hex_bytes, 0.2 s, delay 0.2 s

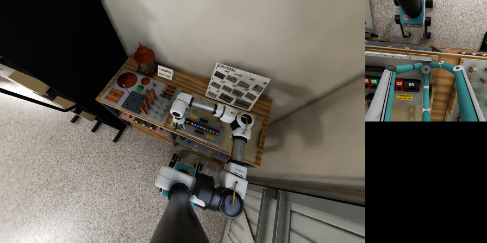R -26 899 317, 0 100 0, -68 0 74, 20, tips 0 -17 199, 15 8 199, -14 9 199. Base. Camera 988, 0 93 37, 100 0 0

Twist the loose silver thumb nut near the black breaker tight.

80D8008027FA805D27F7880080C7FF80080080080A7FE7F4800800800
